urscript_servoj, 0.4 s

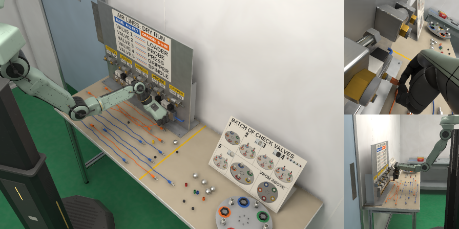R joints 44 24 70 -31 -76 83, 476 -507 63, 20 -6 -98, -49 -87 -5, 0, tips 20 45 129, 25 63 131, 8 52 83, -13 49 73. Torso joints 792. Base. Camera -845 -903 1464, 69 18 -70, 25 -97 0
servoj([0.7646, 0.4251, 1.2209, -0.5454, -1.3350, 1.4424])
rq_move(255)
set_thumb([0.020, 0.045, 0.129])
set_index([0.025, 0.063, 0.131])
set_middle([0.008, 0.052, 0.083])
set_ring([-0.013, 0.049, 0.073])
set_torso([0.792])
set_base([0.000, 0.000, 0.0000])

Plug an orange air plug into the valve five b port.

servoj([0.7655, 0.4200, 1.2288, -0.5449, -1.3374, 1.4393])
set_thumb([0.023, 0.053, 0.125])
set_index([0.026, 0.057, 0.128])
set_middle([0.008, 0.052, 0.082])
set_base([0.000, 0.000, -0.0003])
